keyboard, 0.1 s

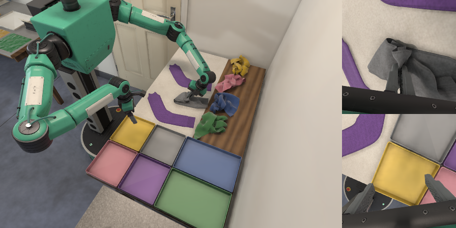R -193 832 653, 17 98 3, 17 0 -98, 100. L 121 976 906, -45 89 11, 86 46 -22, 5. Base. Camera 1013, 0 79 61, 100 0 0

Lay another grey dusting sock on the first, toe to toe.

L> x2
